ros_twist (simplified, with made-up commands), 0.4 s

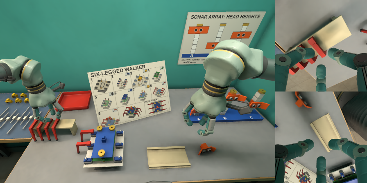R 348 -288 225, 0 0 -100, -34 94 0, 31, tips 0 -23 147, 20 11 147, -20 12 147. L 601 258 135, -1 0 -100, -27 -96 1, 28, tips 0 22 147, 19 -11 147, -19 -11 146. Base. Head -13 38. Camera 110 -20 602, 76 -18 -62, -23 -97 0

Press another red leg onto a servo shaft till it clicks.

right_twist: {linear: {x: 0.000, y: 0.001, z: 0.000}, angular: {x: 0.00, y: 0.00, z: 0.00}}
right_gripper: {position: 0.031}
right_thumb: {thumb_x: 0.000, thumb_y: 0.000, thumb_z: 0.000}
right_index: {index_x: 0.000, index_y: 0.000, index_z: 0.000}
right_middle: {middle_x: 0.000, middle_y: 0.000, middle_z: 0.000}
left_twist: {linear: {x: 0.006, y: 0.013, z: -0.003}, angular: {x: 0.01, y: 0.01, z: 0.07}}
left_gripper: {position: 0.028}
left_thumb: {thumb_x: 0.000, thumb_y: 0.000, thumb_z: 0.000}
left_index: {index_x: 0.000, index_y: 0.000, index_z: 0.000}
left_middle: {middle_x: 0.000, middle_y: 0.000, middle_z: 0.000}
cmd_vel: {linear: {x: 0.000, y: 0.000}, angular: {z: 0.000}}
head: {pan: 0.00, tilt: 0.00}
